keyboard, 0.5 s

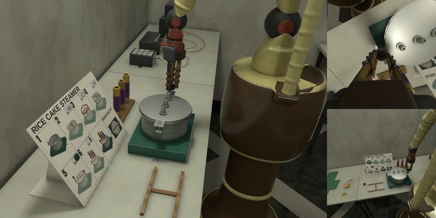R 68 574 1169, 0 100 0, -52 0 -86, 29. Base. Camera 760, 3 51 86, 100 -6 0

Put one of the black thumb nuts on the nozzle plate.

> f5 x29
